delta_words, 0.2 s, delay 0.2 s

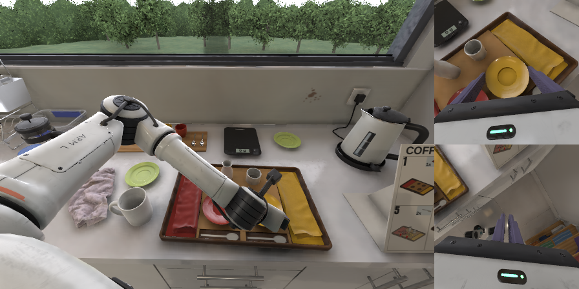R 383 379 13, 10 99 11, 72 0 -69, 10. L 149 496 296, 37 79 48, 79 0 -61, 120. Base. Head 26 39. Camera 527, 0 63 78, 100 0 0

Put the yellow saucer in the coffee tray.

R right 0 L tipaway 0 open 8 B500500500
